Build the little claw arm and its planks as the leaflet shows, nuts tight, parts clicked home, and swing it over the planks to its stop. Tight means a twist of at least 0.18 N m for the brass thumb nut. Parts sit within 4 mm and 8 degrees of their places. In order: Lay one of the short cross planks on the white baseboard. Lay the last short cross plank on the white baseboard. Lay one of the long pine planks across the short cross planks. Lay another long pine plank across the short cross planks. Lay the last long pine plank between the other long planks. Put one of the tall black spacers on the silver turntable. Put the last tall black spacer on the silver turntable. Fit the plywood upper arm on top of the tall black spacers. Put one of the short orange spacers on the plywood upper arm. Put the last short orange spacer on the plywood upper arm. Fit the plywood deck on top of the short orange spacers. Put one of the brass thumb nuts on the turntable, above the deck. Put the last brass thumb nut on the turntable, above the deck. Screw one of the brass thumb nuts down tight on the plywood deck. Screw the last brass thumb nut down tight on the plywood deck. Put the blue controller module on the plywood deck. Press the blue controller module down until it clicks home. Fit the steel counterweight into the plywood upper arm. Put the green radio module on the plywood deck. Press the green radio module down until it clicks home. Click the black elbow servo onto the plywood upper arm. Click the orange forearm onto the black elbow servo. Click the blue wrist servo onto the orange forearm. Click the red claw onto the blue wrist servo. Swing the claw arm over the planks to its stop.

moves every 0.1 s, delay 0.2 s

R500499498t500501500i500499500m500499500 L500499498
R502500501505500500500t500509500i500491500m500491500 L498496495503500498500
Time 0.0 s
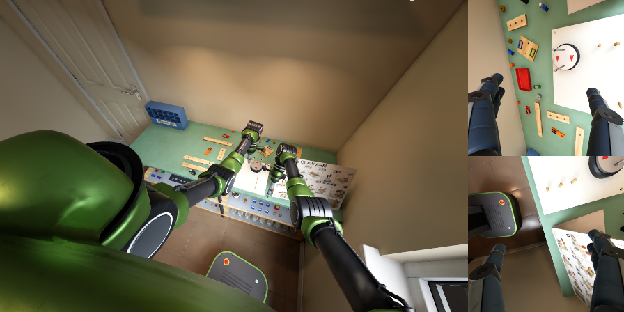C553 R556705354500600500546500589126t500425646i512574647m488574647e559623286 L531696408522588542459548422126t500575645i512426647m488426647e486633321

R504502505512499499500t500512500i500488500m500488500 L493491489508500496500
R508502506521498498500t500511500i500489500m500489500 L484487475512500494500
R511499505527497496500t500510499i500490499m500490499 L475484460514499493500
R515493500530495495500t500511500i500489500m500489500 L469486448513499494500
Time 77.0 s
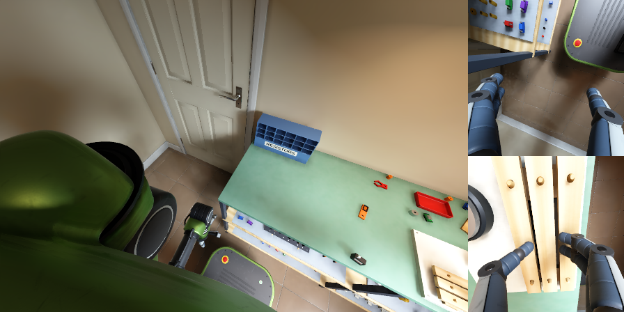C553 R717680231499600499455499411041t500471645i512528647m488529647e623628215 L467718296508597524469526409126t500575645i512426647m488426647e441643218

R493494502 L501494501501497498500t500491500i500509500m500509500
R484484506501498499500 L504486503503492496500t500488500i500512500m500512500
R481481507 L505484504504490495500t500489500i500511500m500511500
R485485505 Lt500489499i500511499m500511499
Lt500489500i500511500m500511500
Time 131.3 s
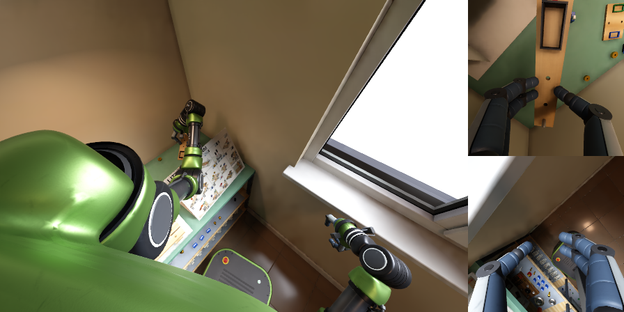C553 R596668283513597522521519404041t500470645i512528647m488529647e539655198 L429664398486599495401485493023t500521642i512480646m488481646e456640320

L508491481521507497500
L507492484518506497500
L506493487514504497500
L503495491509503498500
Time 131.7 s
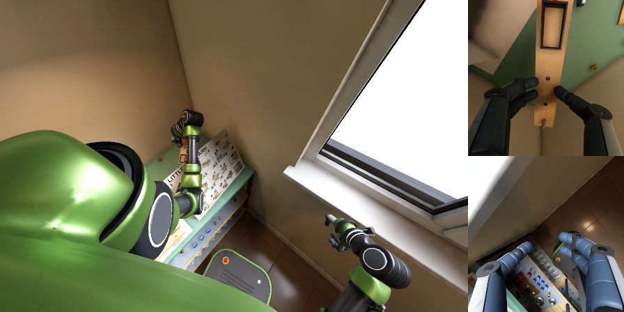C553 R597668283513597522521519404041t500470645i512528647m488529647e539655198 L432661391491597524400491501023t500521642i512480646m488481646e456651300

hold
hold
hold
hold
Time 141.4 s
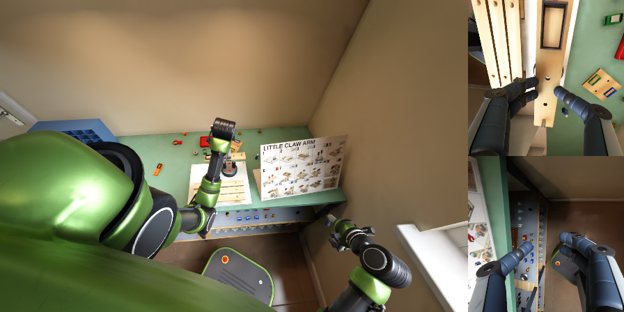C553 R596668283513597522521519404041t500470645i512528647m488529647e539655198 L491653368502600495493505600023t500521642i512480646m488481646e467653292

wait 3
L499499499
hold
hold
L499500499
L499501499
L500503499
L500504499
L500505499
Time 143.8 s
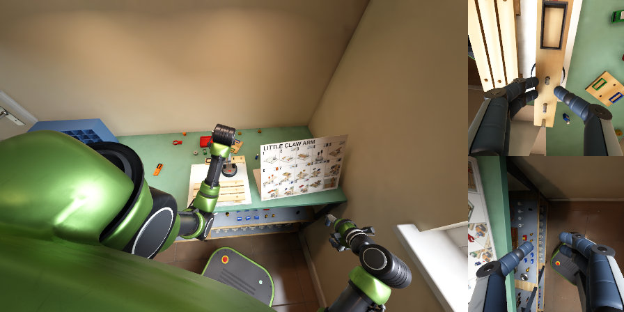C553 R596668283513597522521519404041t500470645i512528647m488529647e539655198 L491663368502600495493505600023t500521642i512480646m488481646e465655287

L500506499
hold
hold
hold
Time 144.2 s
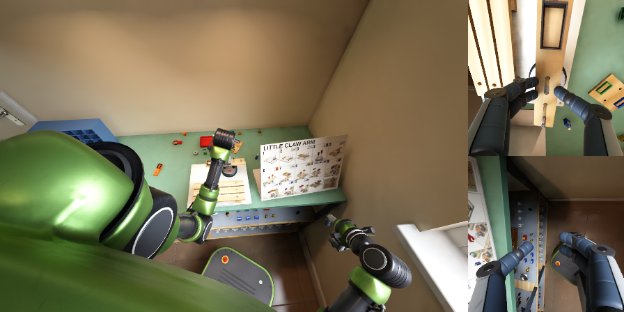C553 R596668283513597522521519404041t500470645i512528647m488529647e539655198 L491666368502600495493505600023t500521642i512480646m488481646e465655285

L499499499t500470484
Lt500478490i500519492m500519491
Lt500497499i500501498m500501498
Lt500511503i500489501m500489500
Lt500513503i500487501m500486501
Lt500515503i500487501
Lt500510502m500494501
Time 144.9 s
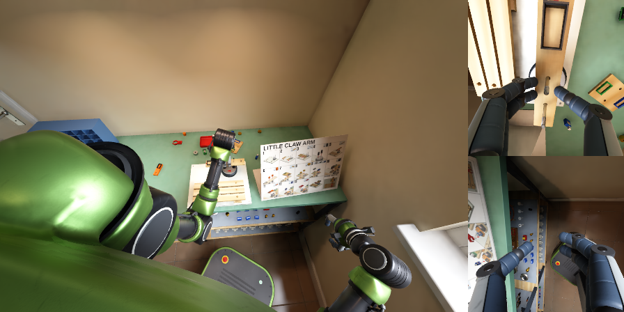C553 R596668283513597522521519404041t500470645i512528647m488529647e539655198 L491666368502600495493505600030t500524643i512477646m488477646e464655285

Lt500502500i500498500
L499497499t500495500i500504500m500505500
L497485498
L493472497501498500500t500495500i500505500m500506500
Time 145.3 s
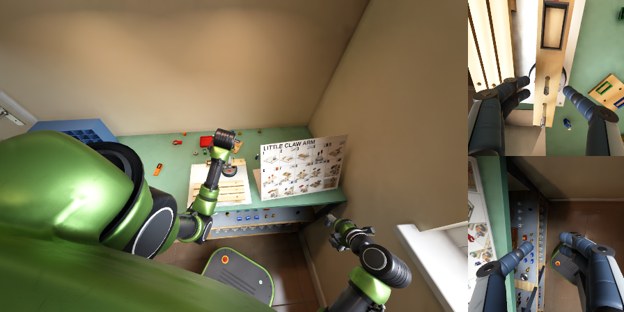C553 R596668283513597522521519404041t500470645i512528647m488529647e539655198 L491666368502600495493505600049t500534646i512468646m488469647e464655285

L484469495505493497500t500495500i500505500
L476474493509487495500t500495499i500503500m500504499
L469481493511483493500t500486496i500509498m500510497
L466484495512481493500t500496499i500502500m500503499
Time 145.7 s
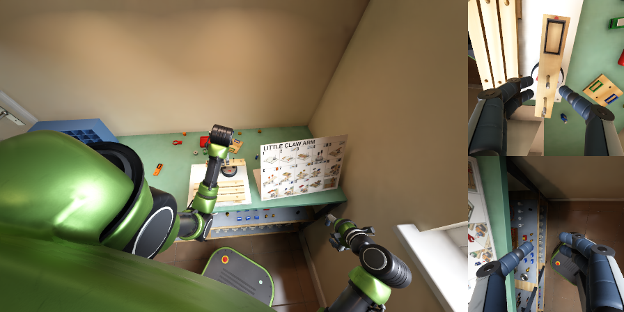C553 R596668283513597522521519404041t500470645i512528647m488529647e539655198 L486657367505600500487501599036t500528646i512474646m488474647e464655285

L465486499512481493500t500502501i500500501m500498501
L466487502511480493500t500506502i500497501
L466489505511480493500
L466489508511480493500m500499500
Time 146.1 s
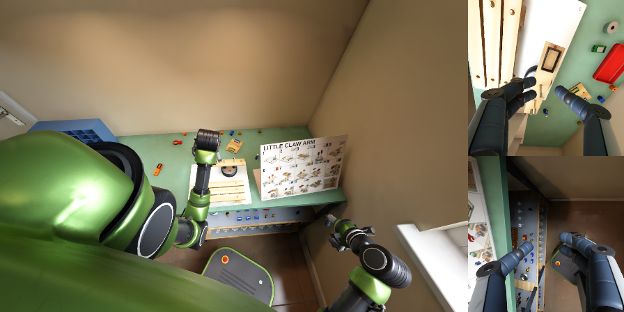C553 R597668283513597522521519404041t500470645i512528647m488529647e539655198 L475652367512598516464489593032t500525645i512476647m488476647e460657279

L466491511511480494500
L466491516511480494500
L466493523510479493500
L465495529510479493500
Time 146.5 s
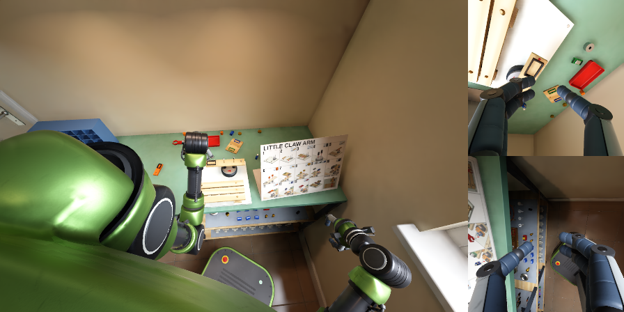C553 R597668284513597522521519404041t500470645i512528647m488529647e539655198 L463649371514594532442482580034t500526645i512475646m488475647e458657276

L463498538510479493500
L462501545509480494500
L462505551508481494500
L463507554506482495500
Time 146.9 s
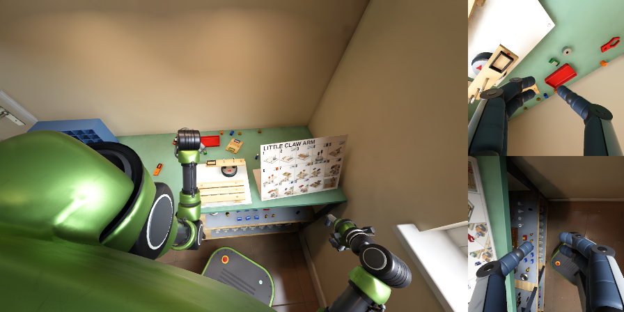C553 R597668284513597522521519404041t500470645i512528647m488529647e539655198 L451648384513588545423480561034t500526645i512475646m488475647e457656281

L464511556504484495500
L465513557503485496500
L466516557501486496500
L467518556500487497500
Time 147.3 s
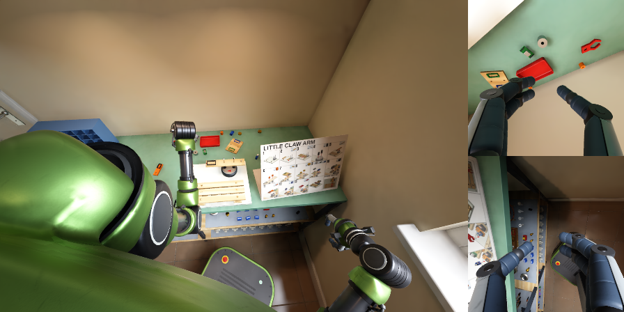C553 R597668283513597522521519404041t500470645i512528647m488529647e539655198 L438652403509585552411483543034t500526645i512475646m488475647e455653294

L467521556498489497500
L468523555496490497500
L468526554494490496500
L469529552491490496500
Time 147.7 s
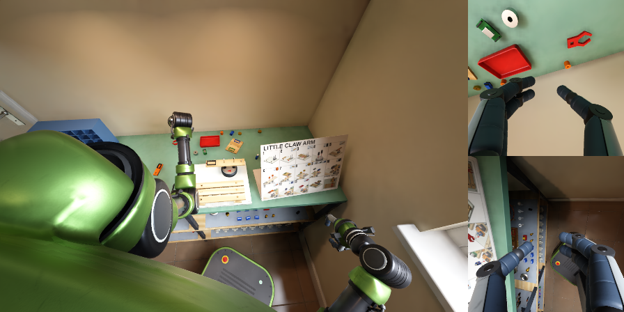C553 R596668283513597522521519404041t500470645i512528647m488529647e539655198 L426659423505586551406488531034t500526645i512475646m488475647e451646310

L471531546488491496500
L475532539485492496500
L482530527486494497500
L489527516489496498500
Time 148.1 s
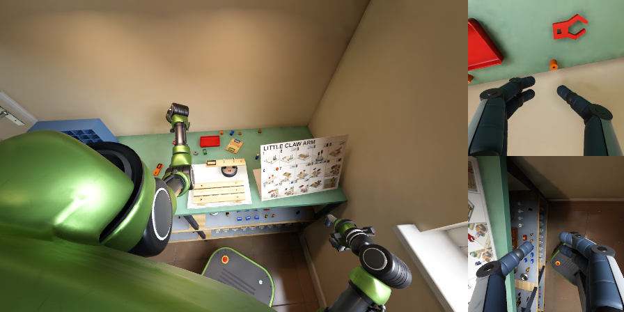C553 R597668283513597522521519404041t500470645i512528647m488529647e539655198 L416670439505592540402496521034t500526645i512475646m488475647e446632329

L495519506
L499509501497500500500
hold
hold
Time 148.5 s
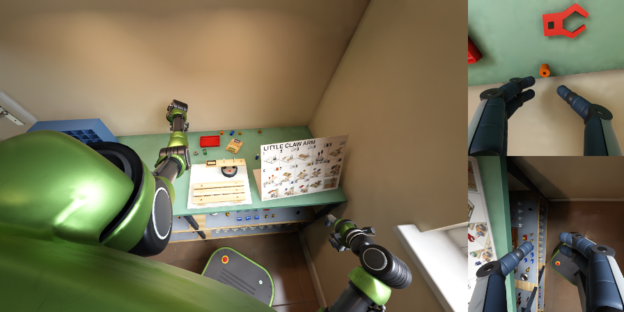C553 R597668283513597522521519404041t500470645i512528647m488529647e539655197 L413678443506595530402500518034t500526645i512475646m488475647e443621338

L501499499
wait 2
L501506498
L502516497
L502523496501499500500
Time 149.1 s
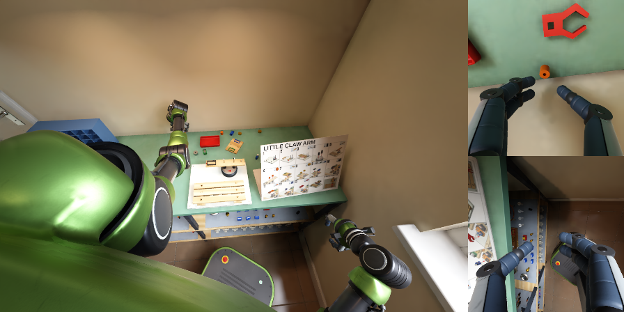C553 R597668283513597522521519404041t500470645i512528647m488529647e539655198 L413678444505595530402500518034t500526645i512475646m488475647e443621339

L502522497
L501517497
L501513498
L500508498
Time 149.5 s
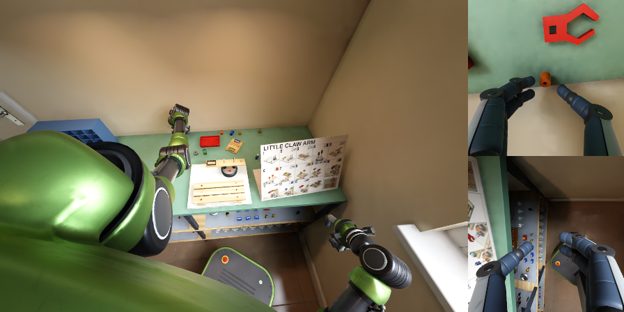C553 R597668283513597522521519404041t500470645i512528647m488529647e539655198 L413686443505595531402500517034t500526645i512475646m488475647e444621338

hold
hold
Lt500498500i500502500m500502500
Lt500495500i500505500m500505500
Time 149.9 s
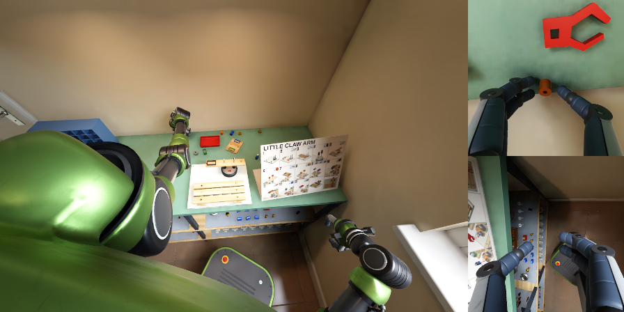C553 R597668283513597522521519404041t500470645i512528647m488529647e539655198 L413689443505595531402500517034t500526645i512475646m488475647e443621339

hold
Lt500495500m500505500
Lt500495500i500505500m500505500
Lt500495500m500505500
Lt500495500i500505500m500505500
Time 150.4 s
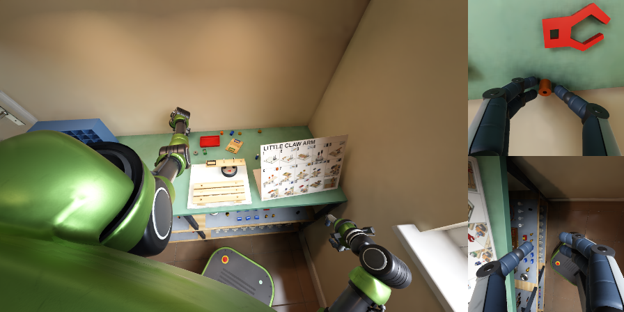C553 R596668283513597522521519404041t500470645i512528647m488529647e539655198 L413689443505595531402500517024t500521645i512478646m488480647e443621339

Lt500495500i500505500m500505500
Lt500495500m500505500
Lt500495500i500505500m500505500
Lt500501500i500505500m500501500
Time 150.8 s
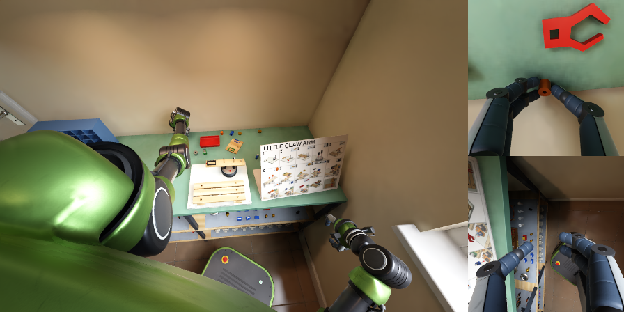C553 R596668283513597522521519404041t500470645i512528647m488529647e539655198 L413689443505595531402500517013t500515645i512483646m488486647e443621339

Lt500498499i500501500m500502499
Lt500494498i500503499m500505498
Lt500492497
Lm500505498
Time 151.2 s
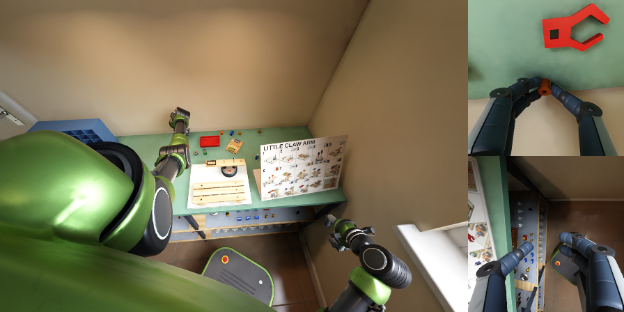C553 R596668283513597522521519404041t500470645i512528647m488529647e539655198 L413689443505595531402500517011t500515646i512485647m488487647e443621339

Lt500494498i500504499
Lt500495498
Lm500506498
hold
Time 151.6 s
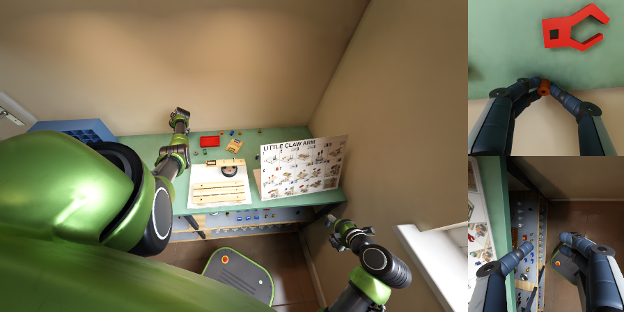C553 R596668283513597522521519404041t500470645i512528647m488529647e539655198 L413689443505595531402500517010t500513645i512485647m488487647e443621339

hold
L506488493499503500500
L513476486499507501500
L524468476498513501500t500496499m500505499
L533468466497517502500t500495498m500505498
L539471459497521502500i500504498
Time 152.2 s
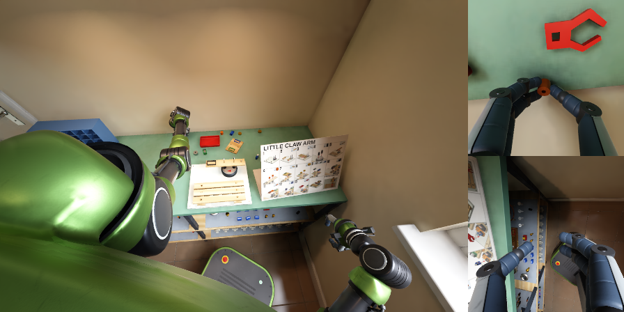C553 R597668283513597522521519404041t500470645i512528647m488529647e539655197 L415686441506595530402500520010t500513645i512485647m488487647e444624336

L542473456497522501500
L543475455497523501500
L543476455497523500500
L543477455497523500500
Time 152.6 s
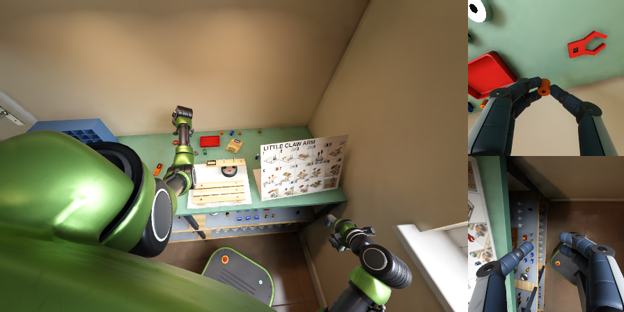C553 R596668283513597522521519404041t500470645i512528647m488529647e539655198 L429675427510596524410499544010t500513645i512485646m488487647e450640320

L543478455497523500500
L543477456498523500500
L543477456498523499500
L543477456498523498500
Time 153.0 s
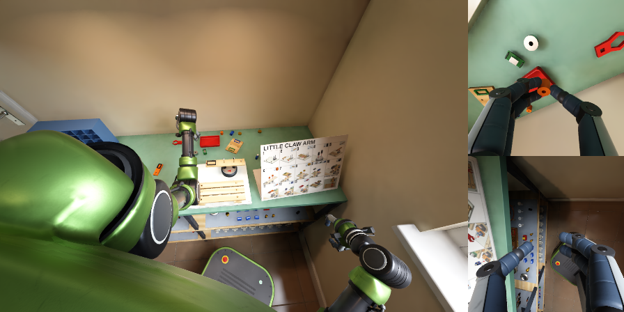C553 R596668283513597522521519404041t500470645i512528647m488529647e539655198 L444667412515597518425499566010t500513645i512485646m488487647e454647309

L543478455498523498500
L543478455499523498500
L543478455499523498500
L543477456499523497500
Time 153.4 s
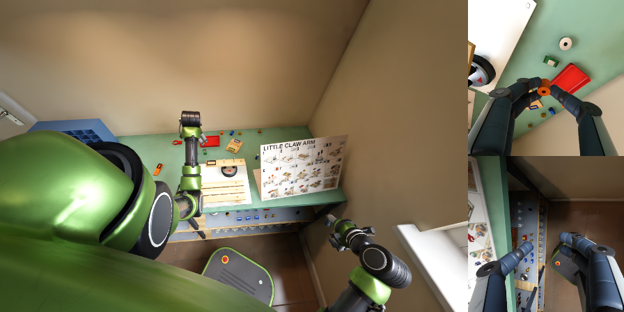C553 R596668283513597522521519404041t500470645i512528647m488529647e539655198 L458660397520597512446501584010t500513645i512485646m488487647e457651301

L543477456499523496500
L543478456500523496500
L542480457500522496500
L536487462500519497500
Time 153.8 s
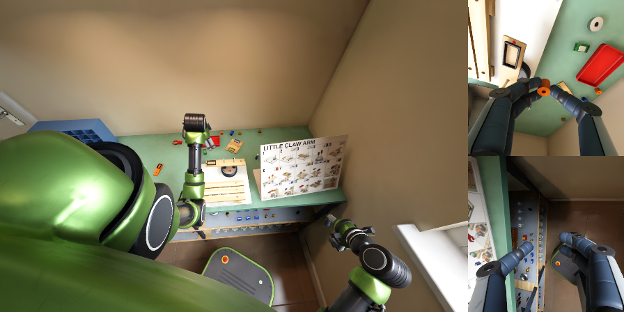C553 R596668283513597522521519404041t500470645i512528647m488529647e539655198 L473652382525597505470503595010t500513645i512485646m488487647e460653295

L528493471500514497500
L517498482
Lt500496499i500503499
Lt500497499m500504499
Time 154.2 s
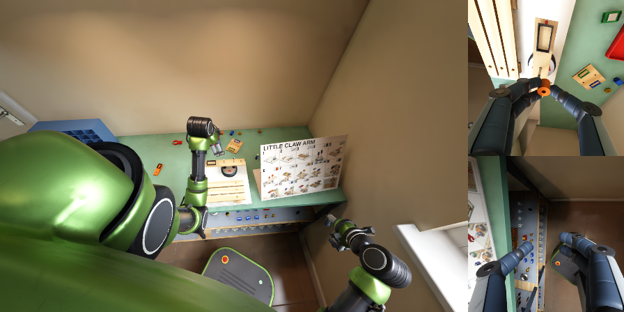C553 R596668283513597522521519404041t500470645i512528647m488529647e539655198 L485648370529596500490503599010t500513645i512485646m488487647e461654291

hold
Lt500496499i500502499
L500501499
L500506499500501500500
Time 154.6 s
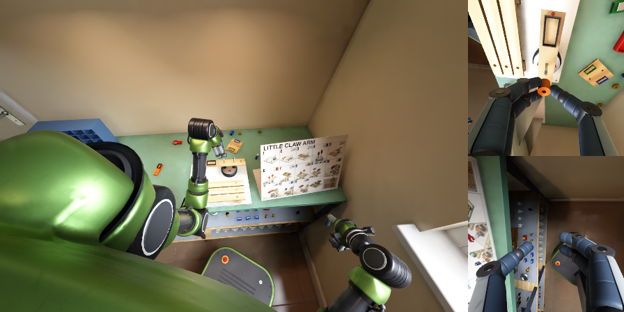C553 R596668283513597522521519404041t500470645i512528647m488529647e539655198 L486648369529596500492503600010t500513645i512485646m488487647e461654290

L500512499501501501500
L500514500
L500512499
hold
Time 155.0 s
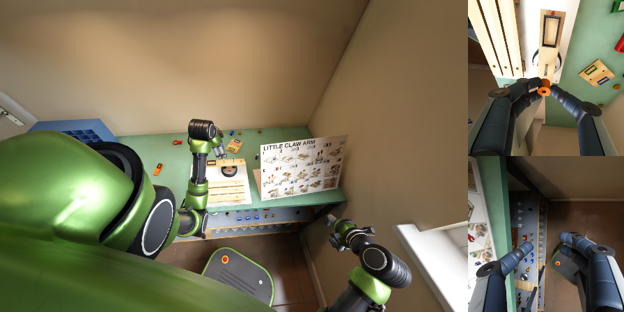C553 R596668283513597522521519404041t500470645i512528647m488529647e539655198 L486650369529596499492503600010t500513646i512485646m488487647e461655289

hold
hold
hold
L500501499501500500500
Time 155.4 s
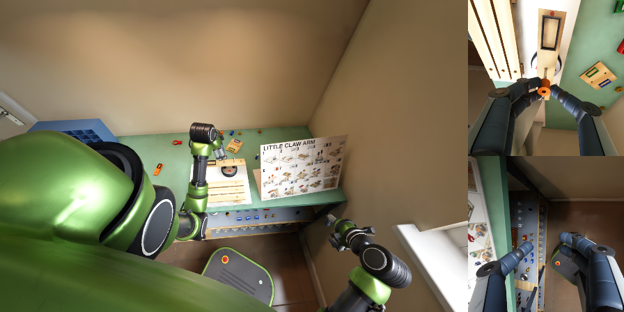C553 R596668283513597522521519404041t500470645i512528647m488529647e539655198 L486653369529596500492502600010t500513646i512485646m488487647e461655286

L499502499502499500500
L499504498503499500500
L499504498
L500504499
L500505499
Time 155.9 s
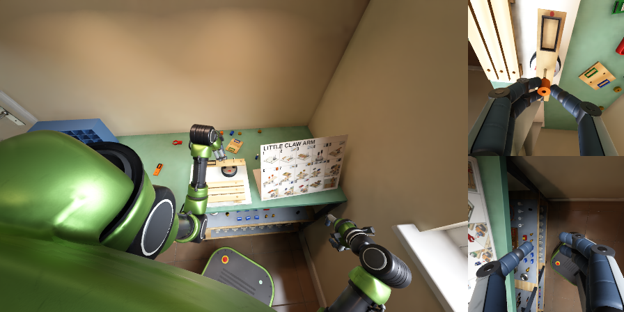C553 R596668283513597522521519404041t500470645i512528647m488529647e539655198 L486655369529596503492500600010t500513646i512485646m488487647e460656284

L500504499
hold
hold
hold
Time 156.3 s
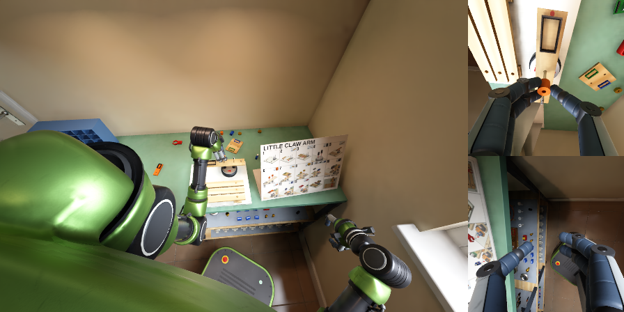C553 R596668283513597522521519404041t500470645i512528647m488529647e539655198 L486656369529596503492500600010t500513646i512485646m488487647e460656283

L500513499
L500525499
L499527499
L499518499
hold
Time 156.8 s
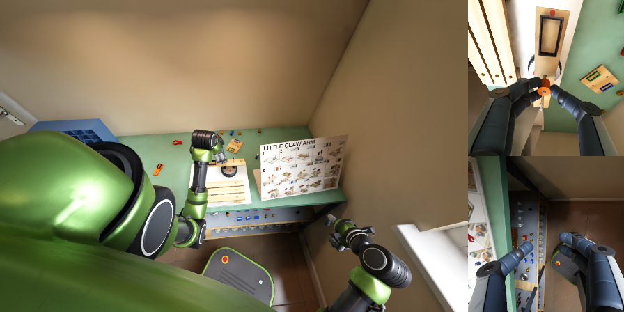C553 R596668283513597522521519404041t500470645i512528647m488529647e539655198 L486662369528596503492500600010t500513646i512485646m488487647e459657279

hold
L500500499
hold
hold
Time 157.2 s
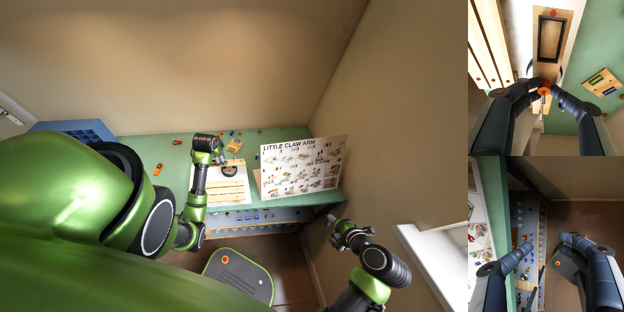C553 R596668283513597522521519404041t500470645i512528647m488529647e539655198 L486664369529596503492500600011t500514646i512484646m488487647e459657278

Lt500498499i500501500m500502499
Lt500499500i500500501m500501500
Lt500502500i500498500m500498500
Lt500503500i500497500m500497500
Lt500504500i500496500m500496500
Lt500508500i500492500m500492500
hold
Li500494500
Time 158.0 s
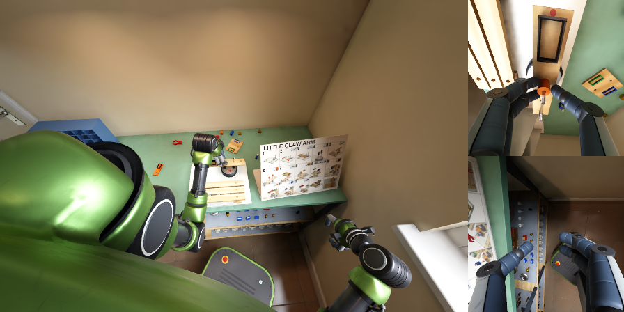C553 R596668283513597522521519404041t500470645i512528647m488529647e539655198 L486664369529596503492500600019t500518646i512481646m488482647e459657278

hold
Li500499500
L500494499502499499500i500501500m500500499
L499484499505498498500i500503500
